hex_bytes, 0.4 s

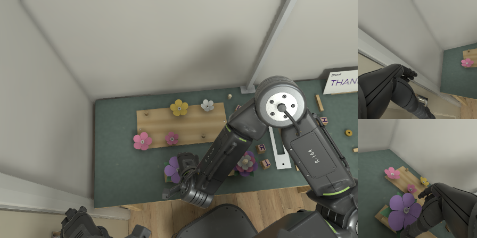R 8 857 170, -7 100 -1, -12 0 99, 53, tips 13 -5 105, 13 83 105, 5 37 62, -8 34 55, -18 33 50. L -170 591 -5, 0 100 0, 77 0 -63, 81, tips 13 10 103, 18 -89 104, 3 -90 105, -11 -90 102, -24 -88 86. Base. Camera 979, 0 93 37, 100 0 0

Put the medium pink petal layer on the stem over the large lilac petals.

A2AA9080980D7B75725958008008008008008008008008008008008008008008007FC8057FF800800800000800800800800800800800800800800800800800800800800800800
